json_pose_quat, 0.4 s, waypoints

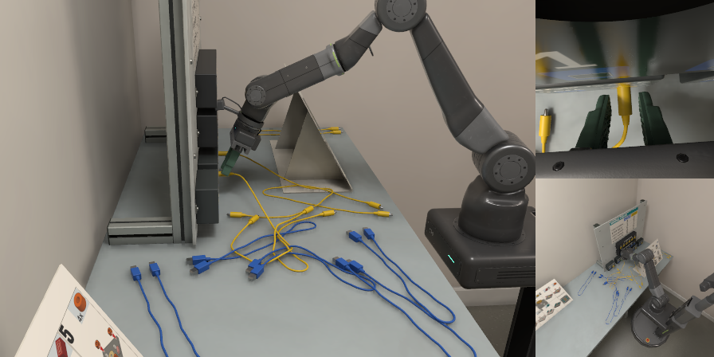R 699 -184 83, 43 1 -90, 1 -100 -1, 26. Base. Camera 713 1087 613, -9 -91 -40, -100 9 2
{"arm": {"position": [0.699, -0.184, 0.083], "rotation": [0.003, -0.975, -0.002, -0.223], "gripper": 0.026}, "base": [0.000, 0.000, 0.000]}

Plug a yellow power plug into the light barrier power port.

{"arm": {"position": [0.670, -0.171, 0.113], "rotation": [-0.027, -0.965, 0.136, -0.221]}}
